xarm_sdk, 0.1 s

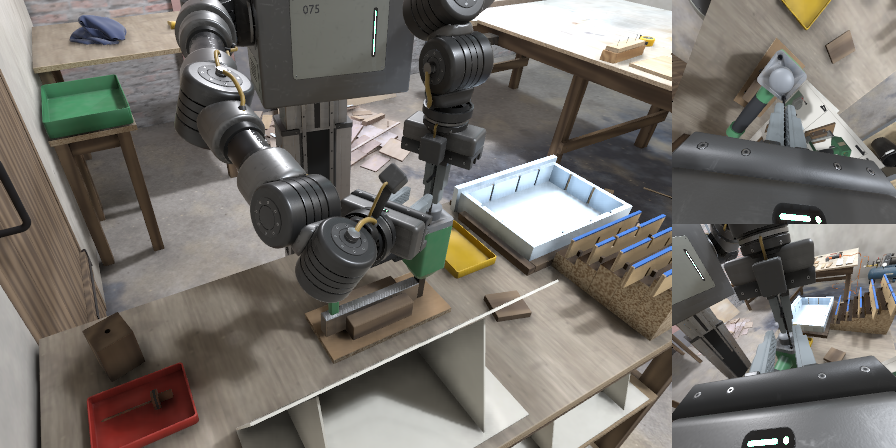R 610 -44 308, -61 78 -17, 79 62 0, 24. L 563 15 276, 0 0 -100, 80 61 0, 3. Base. Camera 1093 -322 687, -75 25 -61, 31 95 1
right.set_servo_cartesian([609.5, -44.2, 308.0, 179.3, -80.1, 128.8])
right.set_gripper_position(186)
left.set_servo_cartesian([563.0, 15.4, 275.9, -179.8, 0.1, 127.3])
left.set_gripper_position(27)
base.move(0.0, 0.0, 0.0)

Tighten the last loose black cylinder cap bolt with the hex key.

right.set_servo_cartesian([609.6, -44.1, 308.0, 179.3, -80.2, 128.7])
left.set_servo_cartesian([562.4, 14.1, 275.5, -179.8, 0.1, 158.8])
left.set_gripper_position(0)
